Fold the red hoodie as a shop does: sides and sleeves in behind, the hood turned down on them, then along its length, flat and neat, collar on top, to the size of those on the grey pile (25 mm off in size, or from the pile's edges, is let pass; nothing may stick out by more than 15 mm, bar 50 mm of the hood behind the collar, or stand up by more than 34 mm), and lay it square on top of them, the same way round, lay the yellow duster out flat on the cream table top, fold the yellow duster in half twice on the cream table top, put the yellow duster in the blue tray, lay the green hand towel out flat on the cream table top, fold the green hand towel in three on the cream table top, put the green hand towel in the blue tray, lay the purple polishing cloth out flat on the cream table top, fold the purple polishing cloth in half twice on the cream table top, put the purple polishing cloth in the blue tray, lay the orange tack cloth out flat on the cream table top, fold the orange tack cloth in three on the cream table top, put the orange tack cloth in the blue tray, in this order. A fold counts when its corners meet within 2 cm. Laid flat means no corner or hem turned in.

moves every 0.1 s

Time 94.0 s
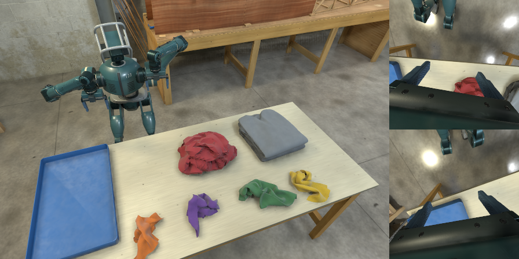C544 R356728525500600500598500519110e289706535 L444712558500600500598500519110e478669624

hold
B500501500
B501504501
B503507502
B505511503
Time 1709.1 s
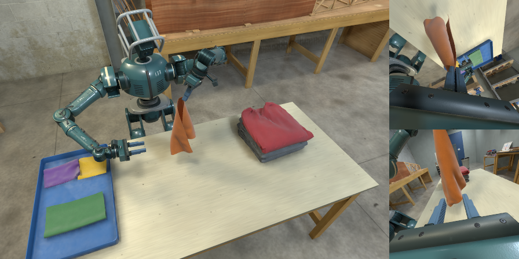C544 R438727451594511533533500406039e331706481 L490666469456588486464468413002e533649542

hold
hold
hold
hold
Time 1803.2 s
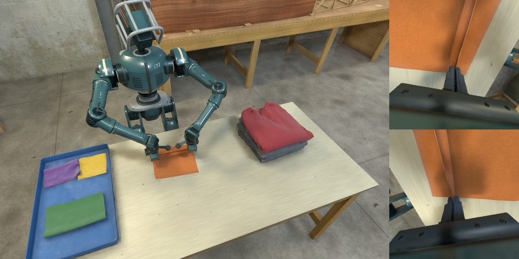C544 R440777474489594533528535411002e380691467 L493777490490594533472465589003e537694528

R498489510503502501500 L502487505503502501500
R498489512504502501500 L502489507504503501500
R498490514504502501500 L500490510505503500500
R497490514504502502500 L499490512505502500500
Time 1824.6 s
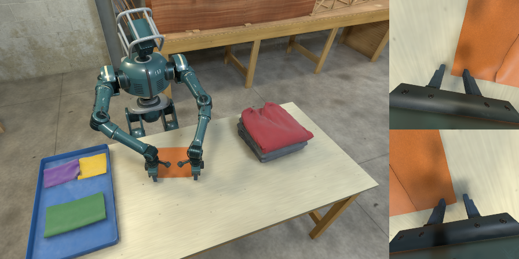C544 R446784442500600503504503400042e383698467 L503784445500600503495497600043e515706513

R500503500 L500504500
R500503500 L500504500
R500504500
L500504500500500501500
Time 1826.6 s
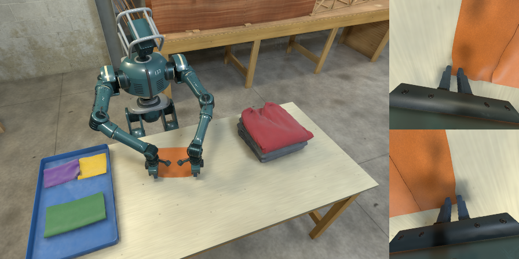C544 R446785445500600503505503400015e383698467 L502785447500600503495497600015e519706515

R499504504500500500495 L501504503501500500494
R499504503500500500500 L500504504
R499504503501500501495 L500504504501500500496
R499504504 L501504503
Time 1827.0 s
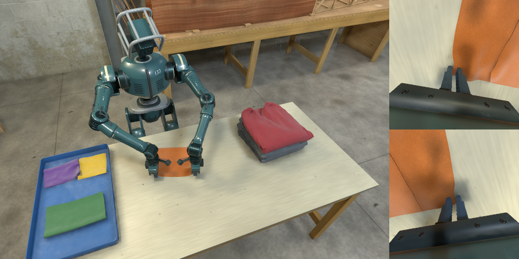C544 R446784446500600503505503400011e383697467 L502784448500600503495497600010e520705516

L500505503500500500496
R499504503 L500505503
R499504504500500500495 L500505504
hold
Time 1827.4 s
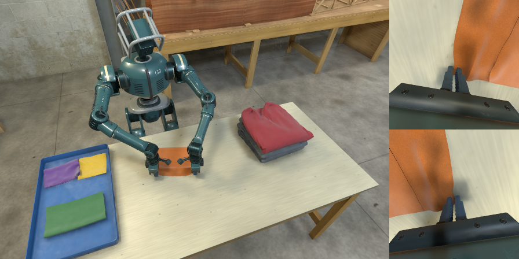C544 R447784447500600503505503400007e382697467 L502784449500600502495498600008e521705516

L500504502
hold
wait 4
R500500500
R501496500499500501500
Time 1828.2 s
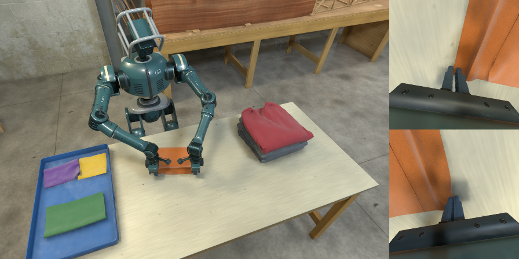C544 R446784447500600503505503400002e382697467 L502784449500600503495497600008e522705516

R502493500
R502492499498500500500
R502492500498500500500 L500504501501500500500
R501493500
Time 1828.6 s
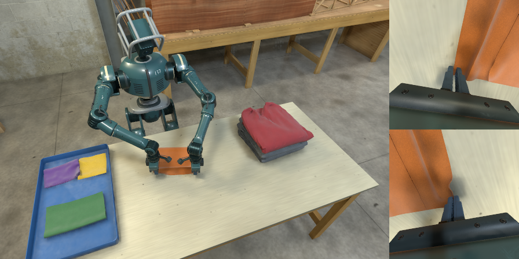C544 R447781447500600500505500400002e382694467 L502784449500600503495497600007e521705516

R501493501499500500500
R502492501498500500500
R502492500
R501494501499500500500
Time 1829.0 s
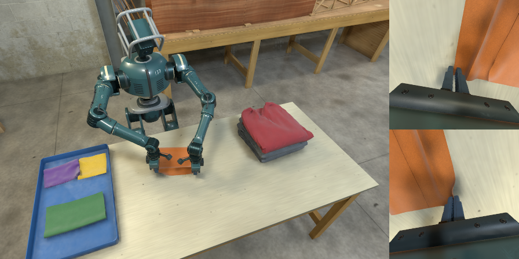C544 R448777448500600498505498400002e382692467 L502784449499600503495497600007e521705516

R500496500
hold
hold
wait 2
R501501500
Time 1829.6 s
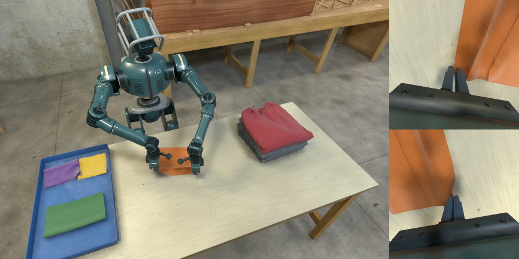C544 R448776448500600497505497400002e381691466 L502784449499600503495497600007e521705516

hold
hold
hold
R499502498 L500505501500500500505
R499504497499501500500 L500505500499500499500
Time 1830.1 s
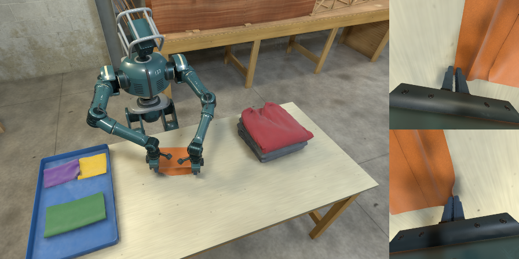C544 R448777448500600497505497400002e382691467 L502785449499600503495497600011e521705516

R499505497 L500505500498501499500
R499504497 L500504499
R499504497 L500504497
R500504497501500500500 L500505495
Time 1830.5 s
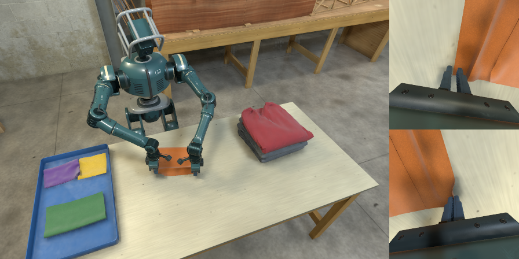C544 R447779446500600497504497400002e382692467 L502785448500600502496498600013e521705516

R500505498 L500505494
R499505498501500500500 L501505494
R499505497501500500500 L501505494
R499504496502500500500 L500505494
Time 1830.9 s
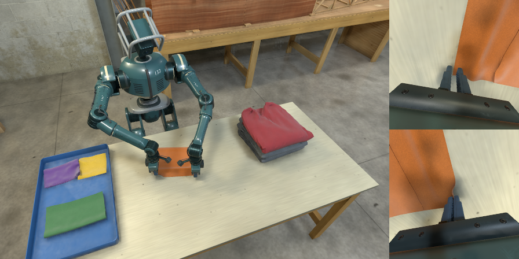C544 R447781445500600498504499400002e382694467 L503785446500600502496498600013e518706515

R499504497 L500505495
R500504497501500500500 L500505495
hold
R500501499
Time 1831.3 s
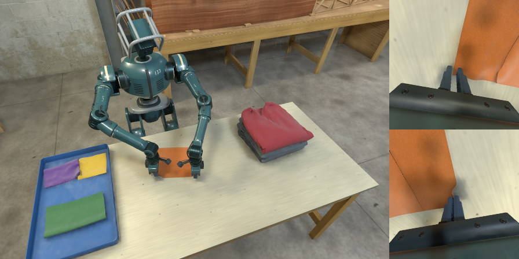C544 R447782445500600500504500400002e382696467 L503785444500600502496498600013e516706514

hold
hold
L500502499499499500503
L500500499
L500498499
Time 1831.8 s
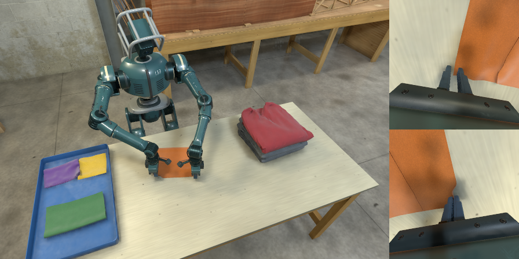C544 R447782444500600500504500400002e382696467 L502784444500600501495499600016e516706514

L500496500500500500518
L500495501
hold
L500498502
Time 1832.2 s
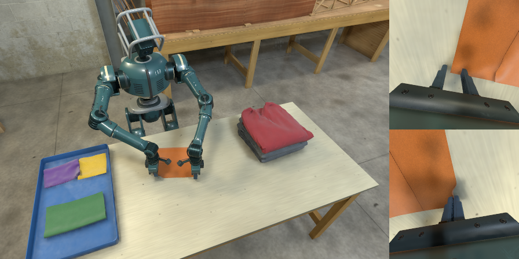C544 R447782444500600500504500400002e382695467 L502783445500600501495499600034e517705514

hold
L501498502
L500498502
L500499501
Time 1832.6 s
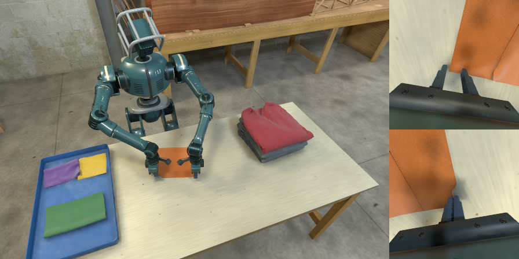C544 R447782444500600500504500400002e382695467 L503782445500600501495499600034e519704515

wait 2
L498502499
L497503498
L497503498
L497502498
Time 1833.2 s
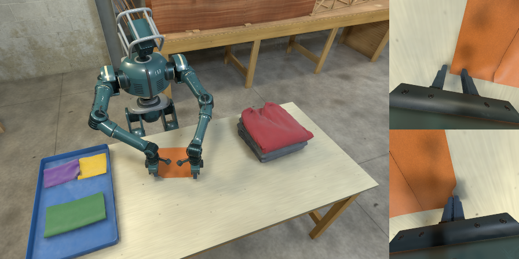C544 R447782444500600500504500400002e382695467 L502783445500600501495499600034e517705514

L497503498
L497503498
hold
hold
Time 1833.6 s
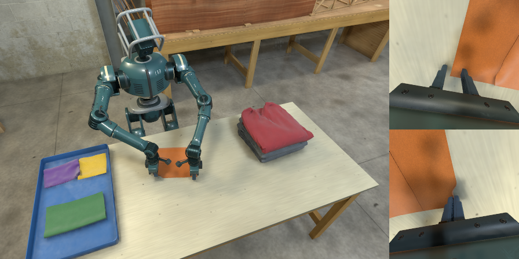C544 R447782444500600500504500400002e382695467 L500784444500600501495499600034e516706513

hold
L500501500
L500503500
L500504500
L501503500
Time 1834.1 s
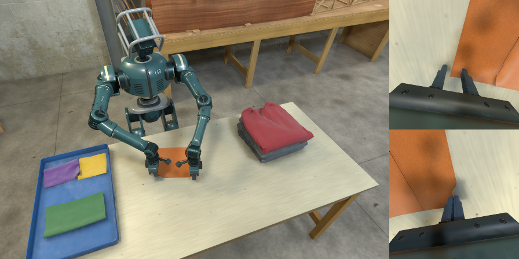C544 R447782444500600500504500400002e382695467 L500785444500600501495499600034e515706513

L500504500
hold
hold
hold
L500504501500500500497
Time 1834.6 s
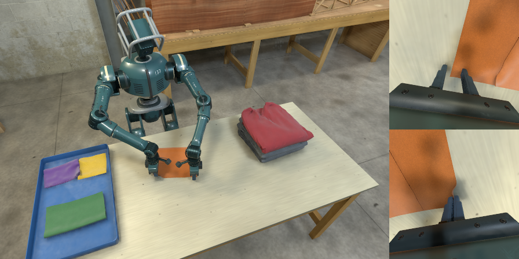C544 R447782444500600500504500400002e382695467 L500785444500600501495499600034e515706513

L500504501500500500507
L501504501499500500506
L501503502
L501503502500500500506
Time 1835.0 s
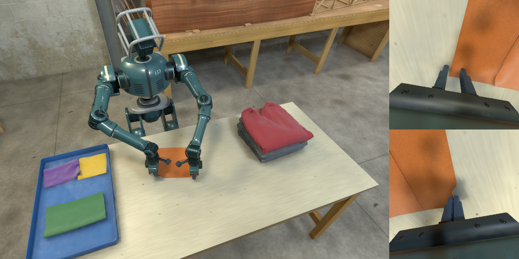C544 R447782444500600500504500400002e382696467 L500785444500600501495499600028e516706514

L500504502
L500504502500500500495
L500504503
L500504503500500500496
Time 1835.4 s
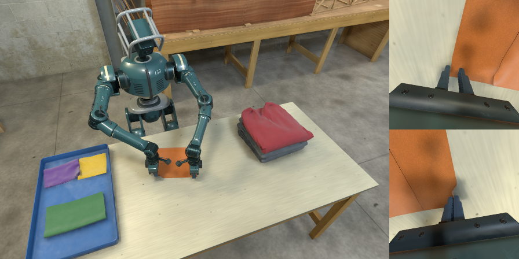C544 R447782444500600500504500400002e382695467 L500785445500600501495499600020e517706514

L501504503
L501504503500500500494
L501504504
L500504504501500500495
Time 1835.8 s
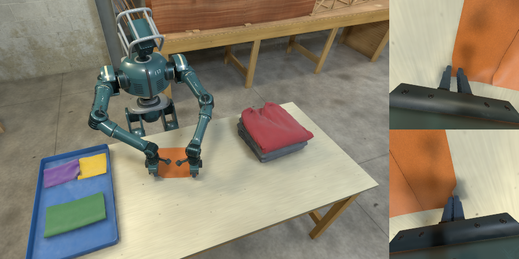C544 R447782444500600500504500400002e382695467 L500785446500600501495499600015e518706515

L500504503
L500504503500500500495
L500504504
L500504503501500500497
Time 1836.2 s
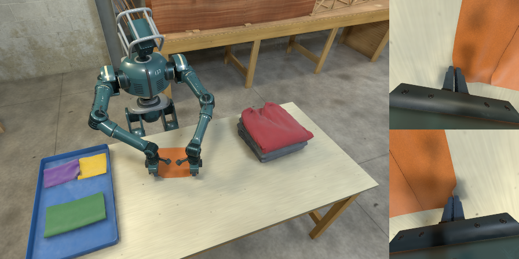C544 R447782444500600500504500400002e382695467 L500785447500600500495500600005e519705515

L500504503
L500504503
hold
hold
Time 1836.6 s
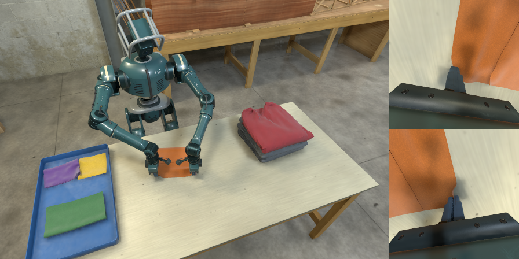C544 R447782444500600500504500400002e382695467 L500785447500600501495499600000e520705515

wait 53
L501502501501500500512
L501499501
L500496500
L500495499500500500540
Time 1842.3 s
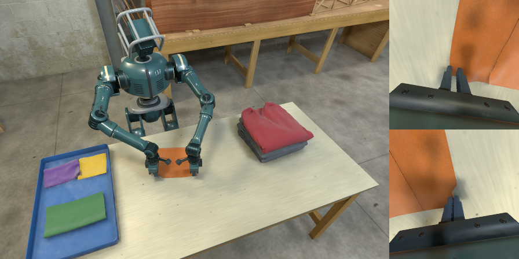C544 R447782444500600500504500400002e382696467 L500784448500600502495498600012e520705515

L501495499500500500540
L501497500
L500498500
L500498500
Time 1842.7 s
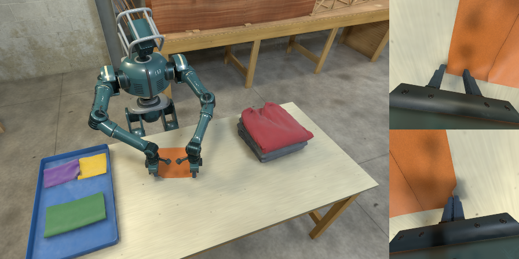C544 R447782444500600500504500400002e382695467 L500782447500600502495498600048e520704515

L500498500
L500498500
hold
L501499500
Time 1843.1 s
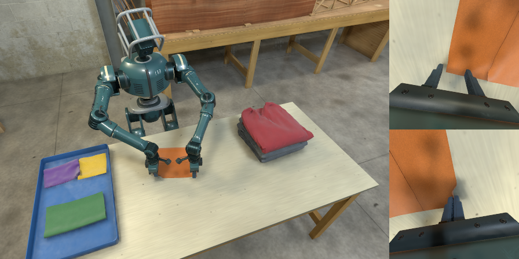C544 R447782444500600500504500400002e382695467 L501781447500600502495498600052e520704515

L501498500
hold
L500499501
hold
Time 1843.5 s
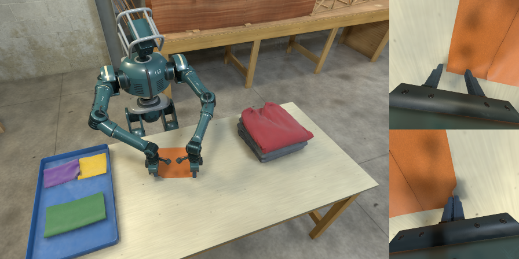C544 R447782444500600500504500400002e382695467 L501781448500600502495498600052e521703516

hold
hold
L499502498
L499504497
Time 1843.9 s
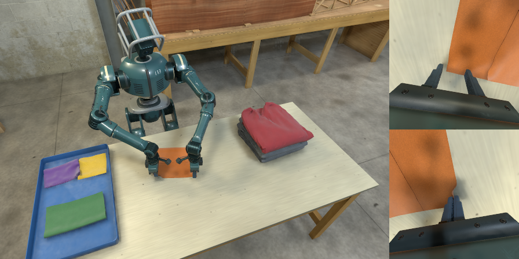C544 R447782444500600500504500400002e382695467 L501781447500600502495498600052e520703515

L499505497
L500505496
L499505496
L499505497
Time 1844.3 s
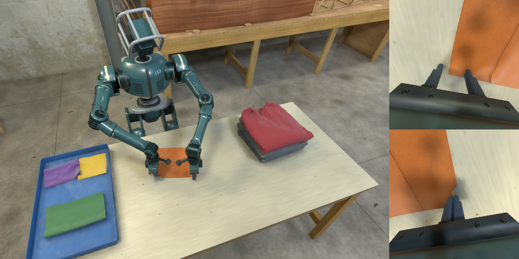C544 R447782444500600500504500400002e382695467 L500783446500600502496498600052e518705514

L500503498
hold
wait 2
L500501500
L500502500
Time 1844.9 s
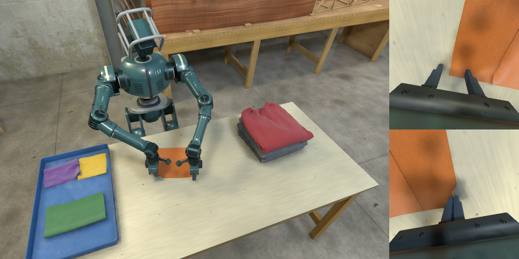C544 R447782444500600500504500400002e382695467 L501784445500600502495498600052e517706514

L500503500
L500504500
L500504500
hold
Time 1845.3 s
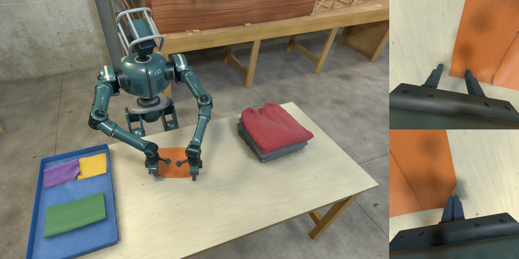C544 R447782444500600500504500400002e382695467 L500785445500600502495498600052e516706514

L500504501499500500496
L500504502
L500504502500500500493
L500504502
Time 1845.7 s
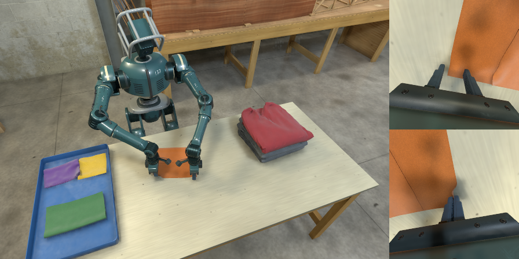C544 R447782444500600500504500400002e382695467 L500785446500600502495498600045e517706514

L500504502500500500496
L500504503
L500504502499500500496
L500504503
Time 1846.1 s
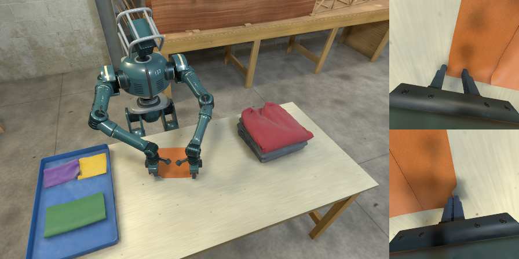C544 R447782444500600500504500400002e382695467 L500785447500600501495499600037e518706515

L500504503500500500496
L500503503
L500504502500500500495
L500504503
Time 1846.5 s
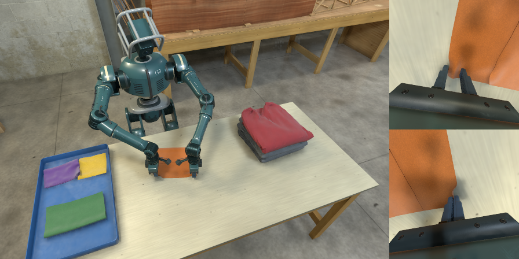C544 R447782444500600500504500400002e382695467 L500785448500600502495498600029e519706515

L500504503500500500496
L500503503
L500504503500500500497
hold
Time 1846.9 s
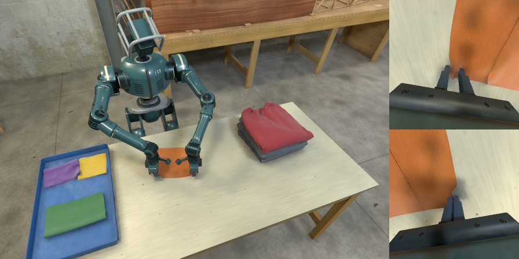C544 R447782444500600500504500400002e382695467 L500785449501600502495499600021e520705516

L500504503500500500496
hold
L501503503501500500497
L500504504
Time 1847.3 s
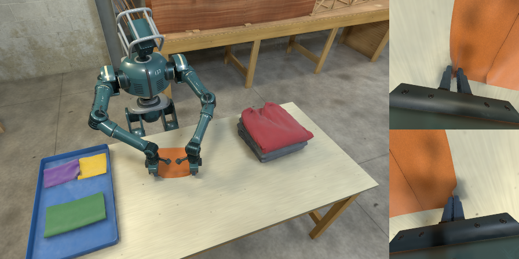C544 R447782444500600500504500400002e382695467 L500785449501600502495498600014e521705516

L500504503500500500496
L500504503
L501503503500500500497
hold
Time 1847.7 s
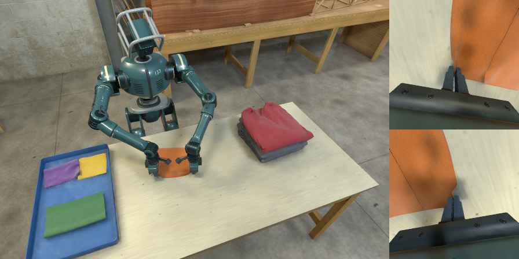C544 R447782444500600500504500400002e382695467 L500785450501600502495498600005e522705517

L501504503501500500497
L500504503
L500504503
hold
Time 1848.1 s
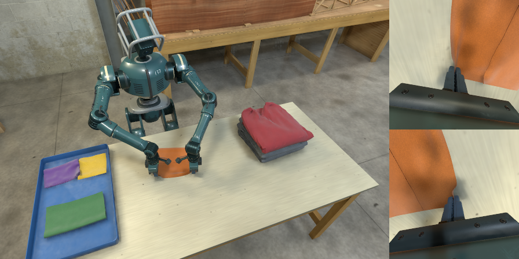C544 R447782444500600500504500400002e382695467 L500785451501600502495498600003e523705517

hold
L501503502
hold
L501504502
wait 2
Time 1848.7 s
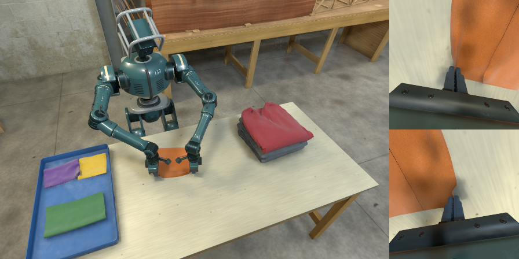C544 R447782444500600500504500400002e382695467 L500785451501600502495498600003e523705517

R500495503499500500500 L501499504499500500500
R500490507 L501494506498500500500
R499487508498500500500 L500489507497500501500
R499488507498500499500 L499487507497500501500
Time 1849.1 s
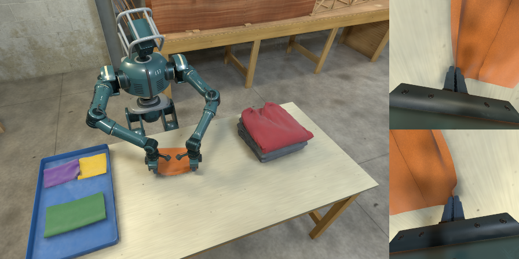C544 R446777447500600497504497400002e381692466 L500781454500600499495501600003e527702520

R499489507498500499500 L499488506497500500500
R499488508498500500500 L499488506497501500500
R499487511497500501500 L500489509496501500500
R499486514496500500500 L501488511495500500500
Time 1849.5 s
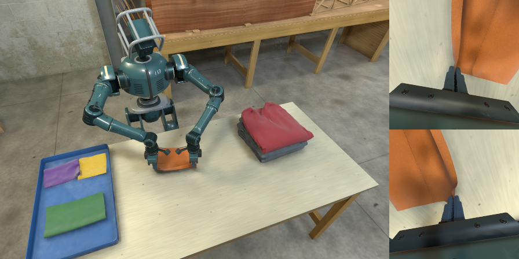C544 R446773450500600494504494400002e378688466 L500777456500600494496506600003e533699524

R499486515496500500500 L501488512496499500500
R499486514496500500500 L501489512496500500500
R499486514496500500500 L501489512496500500500
R499487515495500500500 L501489512496500500500
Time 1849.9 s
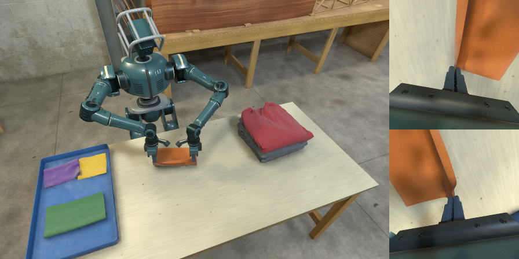C544 R445766457501599487504487401002e376682467 L500772462500599487496513599003e539695530

R499491516495500500500 L500491513495500500500
R499494517495500500500 L500495514495500500500
R500495517495500500500 L500496514495500500500
R500495517495500500500e506490503 L499495513495500500500
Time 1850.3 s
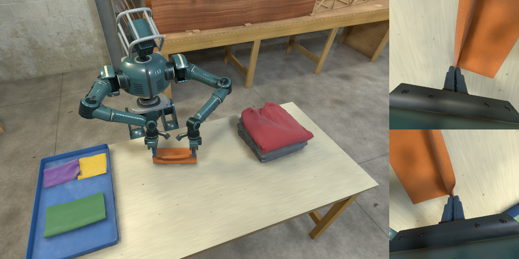C544 R445763465501598478504478403002e377678467 L500768469501598478496522597003e545693536

R499494517495500500500 L500496513495500500500
R499495517495500500500 L501497513495500500500
R499499516495500500500 L500499513495500500500
R499504516495500500500 L500503513495500500500e507499512
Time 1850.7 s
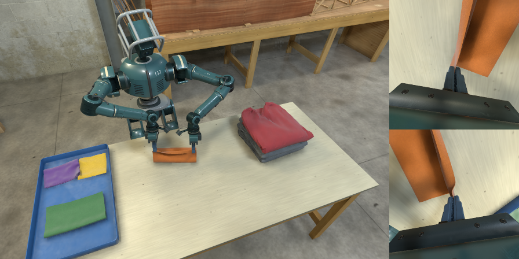C544 R444761473502595470504470405002e379674468 L500767475501595470496530595003e549693542

R500507517495500500500 L500505514495500500500
R500508517495500500500 L500505514495500500500
R499507517495500500500 L500505513495500500500
R499506516496500500500 L500505512495500500500
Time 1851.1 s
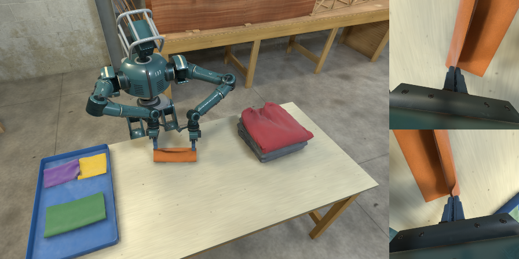C544 R444765480502593463504463407002e386676469 L500769481501593463496537593003e552694548

R500504510 L500503507
R500502504499500500500
L500500500
hold
hold
